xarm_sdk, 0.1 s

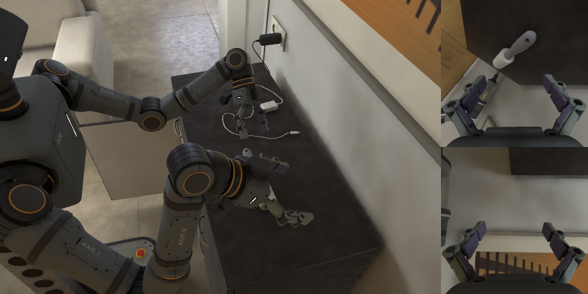R 597 -299 1165, 85 0 -53, 0 100 -1, 106. L 627 39 984, 8 -69 -72, 72 54 -43, 106. Camera 388 -619 1671, 13 67 -73, 98 -21 -1
right.set_servo_cartesian([597.3, -299.2, 1165.2, -179.4, 58.0, -179.3])
right.set_gripper_position(850)
left.set_servo_cartesian([627.0, 39.5, 984.4, -148.9, 32.8, 144.6])
left.set_gripper_position(850)

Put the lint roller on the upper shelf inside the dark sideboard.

right.set_servo_cartesian([597.8, -299.2, 1165.0, -179.4, 58.0, -179.2])
left.set_servo_cartesian([627.3, -7.4, 994.3, -158.9, 40.2, 126.1])
